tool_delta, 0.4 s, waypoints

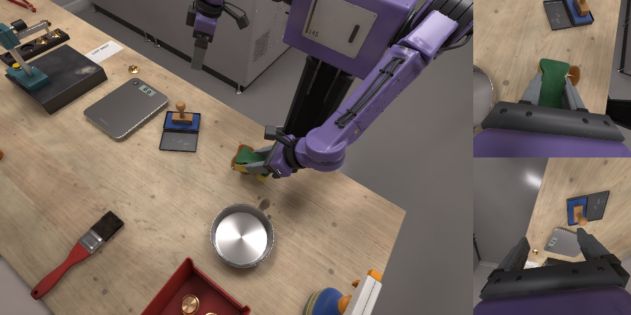R -75 453 628, -24 97 1, -3 0 -100, 94. L 88 579 359, -58 76 30, 45 0 89, 40. Camera 647, 6 84 54, 100 -7 0

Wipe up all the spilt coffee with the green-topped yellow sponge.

R500499500500500499500 L497496535508501492498
